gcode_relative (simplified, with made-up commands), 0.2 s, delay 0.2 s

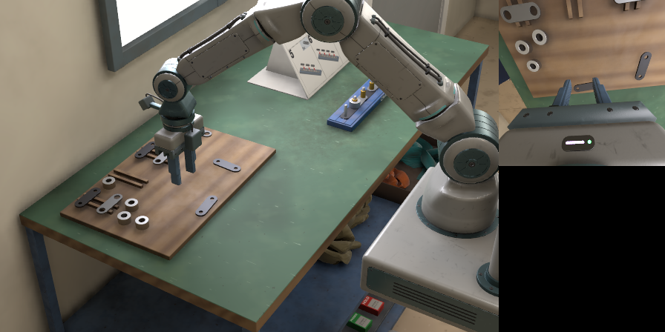R 595 200 89, -2 0 -100, -1 -100 0, 41. Base. Camera -254 1257 1058, 44 -69 -58, -85 -53 -2

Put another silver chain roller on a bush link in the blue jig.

G91 G1 X10.8 Y38.1 Z-14.1
